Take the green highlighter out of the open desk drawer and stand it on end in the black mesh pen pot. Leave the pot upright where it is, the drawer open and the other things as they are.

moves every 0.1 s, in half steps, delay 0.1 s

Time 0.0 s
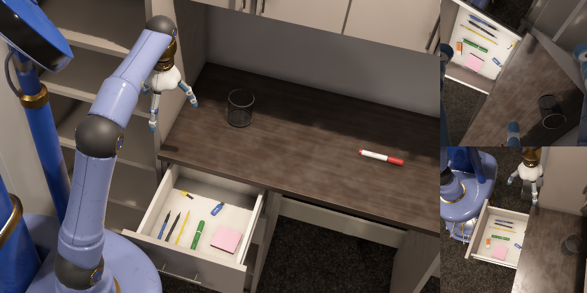C549 R474768518500600500530500595142t500418647i571541647m429541647e448714441

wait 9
R504502496
R517518481500504500500t500506500i495497500m505497500
R534536464500508500500t500512500i490494500m510494500
R547548451500510500500t500511500i490494500m510494500
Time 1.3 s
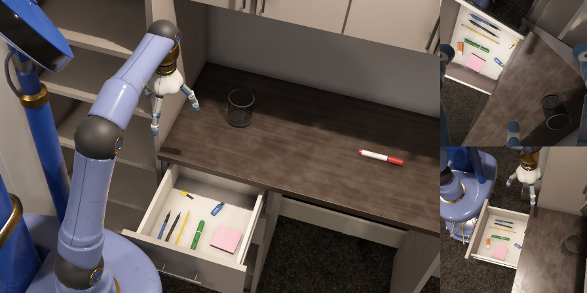C549 R477771515500600500532500595141t500422647i568539647m432539647e448714440

R551554445500512500500t500509499i491495499m509495499
R549562445500514500500t500506500i491495500m509495500
R549568447500516500500t500505500i490495500m510495500
R545572449500516500500t500506500i490494500m510494500
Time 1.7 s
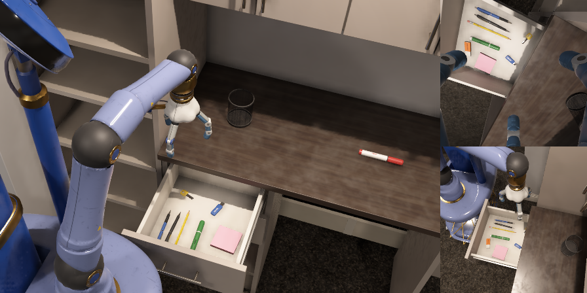C549 R488784503500600500541500591114t500434647i556532647m445532647e448712433

R541576453500516498500t500507500i490494500m510494500
R538582460500516498500t500508500i490494500m510494500
R534584464500516500500t500508500i490494499m510494499
R530588468500516500500t500508500i490494496m510494496
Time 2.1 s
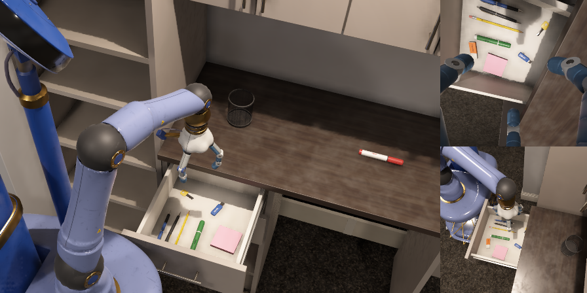C549 R497802494500600500552500585090t500442647i544525647m456525647e451712432

R524590472500514498500t500508500i490494491m510494491
R519592479500514498500t500509500i489494487m511494487
R517594483500516498500t500510498i490494490m510494490
R515594487500516498500t500512492i496498494m504498494
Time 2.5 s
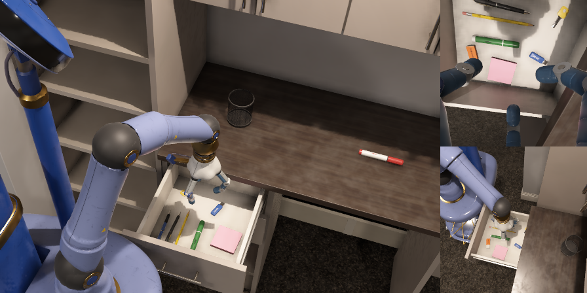C549 R502823488500600500562500578062t500453647i530517636m470517636e457715436

R509594491502514500500t500512488i497498498m503498498
R506584494502512500500t500511488i497499499m503499499
R504574496500510498500t500510495i497498499m503498499e524528537
R500564500500508498500t500509500i488493494m512493494
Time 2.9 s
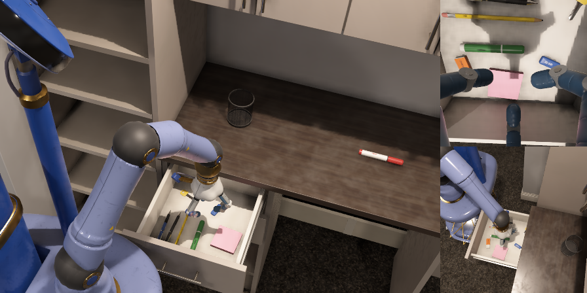C549 R504842486500600500570500572045t500468634i525515633m475515633e466721443

R498552500500506498500t500497502i499500500m501500500
R500528498t500498498
R500508500502500500500t500499497i505503503m495503503
R500500500t500501498i502501501m498501501
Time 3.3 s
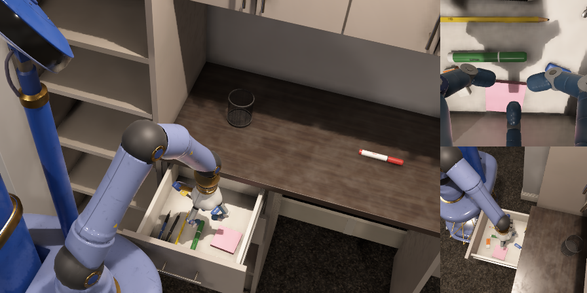C549 R504852486500600499572500569039t500469634i522513632m478513632e469726449

Rt500506497i491494495m509494495
R500500500500504500500t500499500i499499500m501499500
R496510506500516500500t500502500
R493522510500528500500t500501501
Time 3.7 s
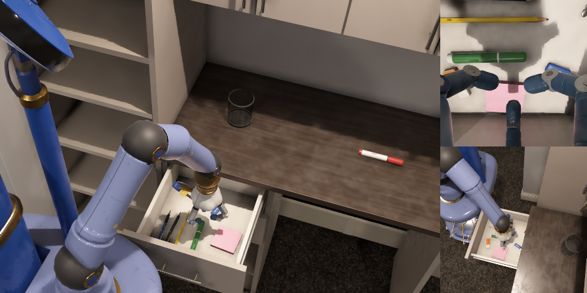C549 R504852486500600500574500567032t500472632i519511630m481511631e470726448

R493528510500534500500
R495526510500536500500
R495528508500536500500
R494530506500536500500
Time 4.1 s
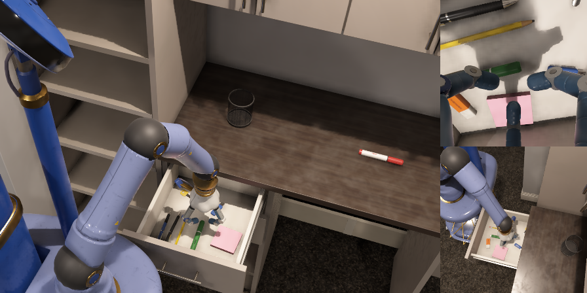C549 R503858489500600500589500545035t500474633i522513632m478513632e470729454

R496532502500530498500
R498532502500524498500
R500530500502514500500
R500526500
